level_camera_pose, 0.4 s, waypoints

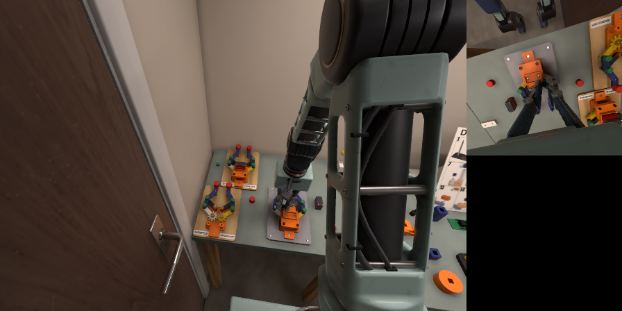R 167 647 390, 0 100 0, -99 0 14, 14. Base. Camera 1537, 0 73 69, 100 0 0
R542662348500600500401500514014 B500500500

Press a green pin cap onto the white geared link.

R537666352500600500401500514008
